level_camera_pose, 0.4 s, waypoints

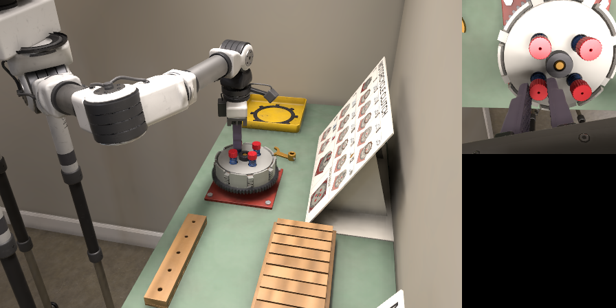R -1 570 976, -1 100 0, 0 0 -100, 20. Base. Camera 685, -2 53 85, 100 3 0
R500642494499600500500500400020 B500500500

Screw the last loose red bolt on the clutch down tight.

R500642494500600500418500443000
